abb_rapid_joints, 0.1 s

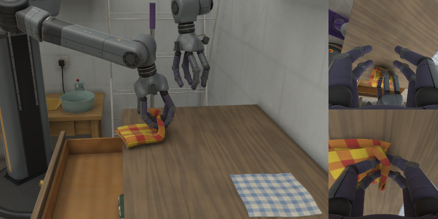R joints 67 10 -75 35 -105 66 150, 790 -15 826, 13 18 -97, 60 77 22, 4, tips 20 -11 174, 22 12 177, -22 14 175, -22 -12 173. L joints 85 23 -100 47 -89 69 5, 812 144 933, 17 0 -99, 93 -34 16, 57, tips 22 38 176, 22 -38 176, -22 -38 176, -22 39 176. Torso joints 706. Camera 1467 -866 1314, -57 73 -38, 79 62 1
T_ROB_R: MoveAbsJ [66.6,10.2,-75.4,35.0,-104.8,65.7,150.1], vmax, fine, tool0;
T_ROB_R: g_MoveTo 3.9;
T_ROB_R: Set_thumb [19.8,-11.1,173.9];
T_ROB_R: Set_index [22.1,12.0,177.0];
T_ROB_R: Set_middle [-22.1,13.8,174.6];
T_ROB_R: Set_ring [-22.1,-11.6,172.9];
T_ROB_L: MoveAbsJ [85.3,23.5,-100.2,47.5,-89.0,69.2,5.3], vmax, fine, tool0;
T_ROB_L: g_MoveTo 57.4;
T_ROB_L: Set_thumb [22.2,38.2,176.1];
T_ROB_L: Set_index [22.1,-38.4,176.3];
T_ROB_L: Set_middle [-22.1,-38.1,175.8];
T_ROB_L: Set_ring [-22.1,38.6,175.8];
Set_torso [705.5];

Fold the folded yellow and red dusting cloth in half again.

T_ROB_R: MoveAbsJ [66.4,9.7,-74.9,34.5,-104.5,64.1,148.6], vmax, fine, tool0;
T_ROB_R: g_MoveTo 10.8;
T_ROB_R: Set_thumb [21.8,-29.1,174.9];
T_ROB_R: Set_index [22.1,26.0,175.0];
T_ROB_R: Set_middle [-22.1,26.8,174.6];
T_ROB_R: Set_ring [-22.1,-27.6,174.9];
T_ROB_L: g_MoveTo 58.0;
T_ROB_L: Set_thumb [21.8,39.1,176.0];
T_ROB_L: Set_index [22.1,-38.6,176.3];
T_ROB_L: Set_middle [-22.1,-38.4,176.1];
T_ROB_L: Set_ring [-22.1,38.8,176.0];
